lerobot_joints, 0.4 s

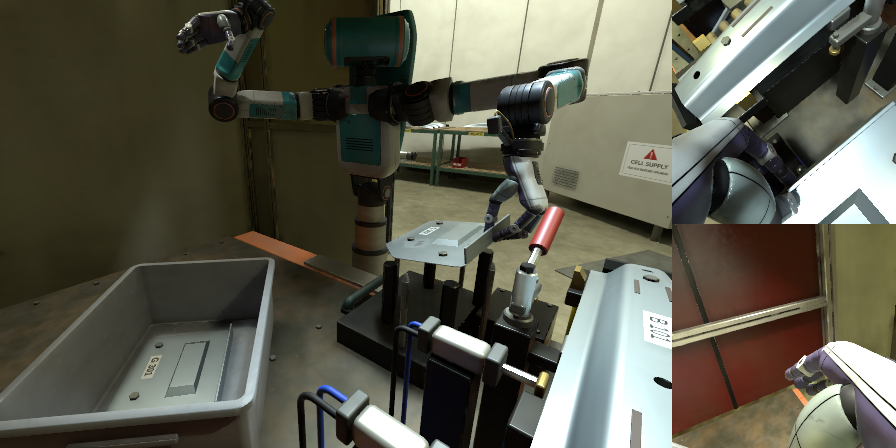R joints 91 36 -34 122 48 -115 107, 518 -135 612, 56 50 -66, 73 -67 11, 93, tips 15 -10 122, 21 103 119, 4 105 123, -13 105 119, -28 102 98. L joints 56 103 -60 106 88 -72 94, 381 533 251, 12 -51 -85, -13 -86 50, 4, tips 16 -44 121, 21 -63 122, 4 -63 122, -12 -61 119, -27 -64 108. Torso joints 362. Camera 1002 696 468, -71 -62 -33, -65 76 -1
{"right_j1.pos": 91.5, "right_j2.pos": 35.7, "right_j3.pos": -34.0, "right_j4.pos": 121.7, "right_j5.pos": 47.7, "right_j6.pos": -115.1, "right_j7.pos": 107.0, "right_grip.pos": 100, "right_thumb_x.pos": 14.9, "right_thumb_y.pos": -9.8, "right_thumb_z.pos": 122.0, "right_index_x.pos": 21.3, "right_index_y.pos": 103.4, "right_index_z.pos": 119.1, "right_middle_x.pos": 4.0, "right_middle_y.pos": 105.1, "right_middle_z.pos": 122.9, "right_ring_x.pos": -12.5, "right_ring_y.pos": 105.4, "right_ring_z.pos": 119.5, "right_little_x.pos": -28.4, "right_little_y.pos": 101.5, "right_little_z.pos": 98.4, "left_j1.pos": 56.4, "left_j2.pos": 102.7, "left_j3.pos": -59.6, "left_j4.pos": 105.7, "left_j5.pos": 88.2, "left_j6.pos": -71.8, "left_j7.pos": 94.0, "left_grip.pos": 4, "left_thumb_x.pos": 15.5, "left_thumb_y.pos": -44.3, "left_thumb_z.pos": 120.9, "left_index_x.pos": 20.5, "left_index_y.pos": -62.7, "left_index_z.pos": 121.7, "left_middle_x.pos": 3.9, "left_middle_y.pos": -63.3, "left_middle_z.pos": 121.9, "left_ring_x.pos": -12.4, "left_ring_y.pos": -60.7, "left_ring_z.pos": 118.8, "left_little_x.pos": -27.0, "left_little_y.pos": -64.1, "left_little_z.pos": 107.6, "t1.pos": 362.4}

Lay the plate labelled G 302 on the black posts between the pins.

{"right_j1.pos": 91.4, "right_j2.pos": 35.7, "right_j3.pos": -33.9, "right_j4.pos": 121.8, "right_j5.pos": 47.7, "right_j6.pos": -115.2, "right_j7.pos": 107.1, "right_grip.pos": 100, "right_thumb_x.pos": 14.8, "right_thumb_y.pos": -9.7, "right_thumb_z.pos": 122.0, "right_index_x.pos": 21.3, "right_index_y.pos": 103.4, "right_index_z.pos": 119.1, "right_middle_x.pos": 3.9, "right_middle_y.pos": 105.1, "right_middle_z.pos": 122.9, "right_ring_x.pos": -12.6, "right_ring_y.pos": 105.3, "right_ring_z.pos": 119.5, "right_little_x.pos": -28.4, "right_little_y.pos": 101.5, "right_little_z.pos": 98.4, "left_j1.pos": 55.8, "left_j2.pos": 102.1, "left_j3.pos": -61.3, "left_j4.pos": 103.1, "left_j5.pos": 91.8, "left_j6.pos": -69.6, "left_j7.pos": 91.7, "left_grip.pos": 0, "left_thumb_x.pos": 17.7, "left_thumb_y.pos": -73.0, "left_thumb_z.pos": 103.1, "left_index_x.pos": 20.7, "left_index_y.pos": -47.8, "left_index_z.pos": 117.4, "left_middle_x.pos": 3.9, "left_middle_y.pos": -56.0, "left_middle_z.pos": 118.8, "left_ring_x.pos": -11.6, "left_ring_y.pos": -56.6, "left_ring_z.pos": 117.2, "left_little_x.pos": -27.1, "left_little_y.pos": -64.1, "left_little_z.pos": 107.6, "t1.pos": 362.6}
